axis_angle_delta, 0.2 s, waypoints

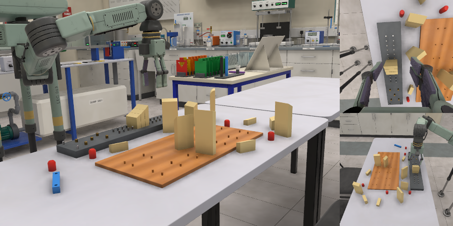R 640 202 922, 0 0 -100, 100 -7 1, 69. Base. Camera 1468 -701 1081, -63 75 -22, 77 64 -4

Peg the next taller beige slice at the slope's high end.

position: 3.1 5.4 0.5; rotation: 0.00 0.01 -1.00 4.0
